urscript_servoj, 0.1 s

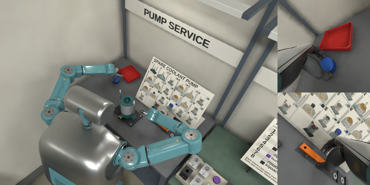R joints 121 52 -118 128 -129 75 -79, 509 -230 46, 0 0 -100, 96 -27 0, 42, tips 14 18 124, 24 75 125, 6 75 125. L joints 109 30 -111 73 64 -61 76, 702 240 33, 0 0 -100, -93 -37 1, 59, tips 16 -9 124, 24 -82 125, 6 -84 125. Torso joints 200. Base. Camera -255 -453 1240, 58 30 -76, 48 -88 3
servoj([2.1068, 0.9065, -2.0677, 2.2390, -2.2509, 1.3177, -1.3823]) # right
rq_move(144) # right
set_thumb([0.014, 0.018, 0.124]) # right
set_index([0.024, 0.075, 0.125]) # right
set_middle([0.006, 0.075, 0.125]) # right
servoj([1.9082, 0.5240, -1.9361, 1.2658, 1.1154, -1.0655, 1.3301]) # left
rq_move(99) # left
set_thumb([0.016, -0.009, 0.124]) # left
set_index([0.024, -0.082, 0.125]) # left
set_middle([0.006, -0.084, 0.125]) # left
set_torso([0.200])
set_base([0.000, 0.000, 0.0000])

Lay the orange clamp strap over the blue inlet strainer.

set_thumb([0.015, 0.018, 0.124]) # right
set_middle([0.006, 0.074, 0.125]) # right
servoj([1.8961, 0.5246, -1.9376, 1.2634, 1.1033, -1.0556, 1.3370]) # left
rq_move(122) # left
set_thumb([0.016, -0.014, 0.124]) # left
set_index([0.024, -0.077, 0.125]) # left
set_middle([0.006, -0.079, 0.125]) # left
set_base([0.000, 0.000, 0.0003])
